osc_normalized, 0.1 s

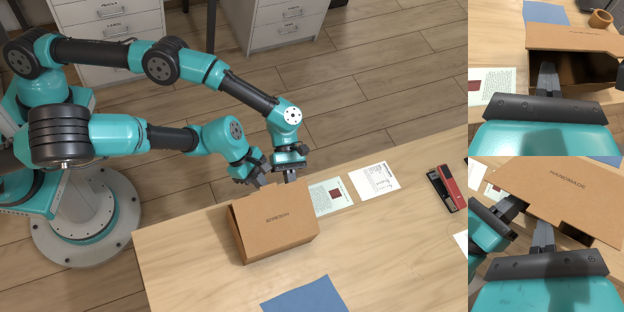R 773 -116 160, 64 -32 -70, -44 -90 1, 0. L 867 -93 116, 28 -90 -34, -95 -30 0, 0. Camera 673 -545 1137, 1 46 -89, 99 13 8

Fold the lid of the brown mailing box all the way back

[0.014, -0.035, 0.062, 0.000, 0.000, 0.000, 1.00, 0.000, 0.000, 0.000, 0.000, 0.000, 0.000, 1.00]
